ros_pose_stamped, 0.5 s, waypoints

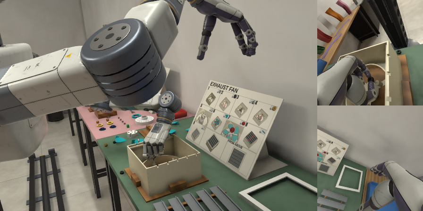R 622 -122 1260, 0 0 -100, 100 0 0, 96, tips 15 -12 123, 21 106 124, 4 106 125, -13 107 122, -28 104 102. L 457 147 859, -2 -2 -100, 72 69 -3, 4, tips 18 -33 106, 18 -59 108, 6 -45 62, -10 -43 56, -22 -42 51. Base. Camera 353 -763 1346, 14 95 -29, 98 -17 -8
right_pose: {position: {x: 0.6222, y: -0.1224, z: 1.2604}, orientation: {x: 0.707, y: 0.707, z: 0.000, w: 0.000}}
right_gripper: {position: 0.0960}
right_thumb: {thumb_x: 0.0150, thumb_y: -0.0120, thumb_z: 0.1231}
right_index: {index_x: 0.0211, index_y: 0.1056, index_z: 0.1242}
right_middle: {middle_x: 0.0040, middle_y: 0.1062, middle_z: 0.1253}
right_ring: {ring_x: -0.0125, ring_y: 0.1067, ring_z: 0.1216}
right_little: {little_x: -0.0281, little_y: 0.1044, little_z: 0.1022}
left_pose: {position: {x: 0.4572, y: 0.1471, z: 0.8591}, orientation: {x: -0.391, y: -0.920, z: 0.013, w: 0.005}}
left_gripper: {position: 0.0037}
left_thumb: {thumb_x: 0.0177, thumb_y: -0.0333, thumb_z: 0.1060}
left_index: {index_x: 0.0183, index_y: -0.0587, index_z: 0.1077}
left_middle: {middle_x: 0.0064, middle_y: -0.0453, middle_z: 0.0625}
left_ring: {ring_x: -0.0100, ring_y: -0.0434, ring_z: 0.0556}
left_little: {little_x: -0.0219, little_y: -0.0417, little_z: 0.0507}
base: {forward: 0.0000, left: 0.0000, turn_left: 0.000}

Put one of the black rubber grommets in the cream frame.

right_pose: {position: {x: 0.6224, y: -0.1227, z: 1.2600}, orientation: {x: 0.707, y: 0.707, z: 0.000, w: 0.000}}
right_thumb: {thumb_x: 0.0149, thumb_y: -0.0119, thumb_z: 0.1231}
left_pose: {position: {x: 0.4578, y: 0.1481, z: 0.8448}, orientation: {x: -0.391, y: -0.920, z: 0.013, w: -0.001}}
left_gripper: {position: 0.0005}
left_thumb: {thumb_x: 0.0182, thumb_y: -0.0353, thumb_z: 0.1041}
left_index: {index_x: 0.0193, index_y: -0.0538, index_z: 0.1054}
left_middle: {middle_x: 0.0065, middle_y: -0.0445, middle_z: 0.0632}
left_ring: {ring_x: -0.0102, ring_y: -0.0437, ring_z: 0.0554}
left_little: {little_x: -0.0212, little_y: -0.0409, little_z: 0.0514}
